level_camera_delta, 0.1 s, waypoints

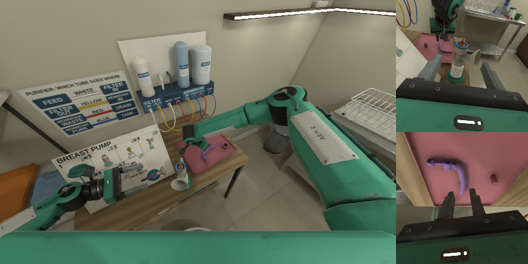R 34 623 465, 33 88 33, -73 2 68, 30. L -218 495 225, 88 20 42, 43 0 -90, 80. Base. Camera 1494, 0 73 68, 100 0 0

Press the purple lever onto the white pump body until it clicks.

R501529501499498498500 L501500500500500500500 B500500500
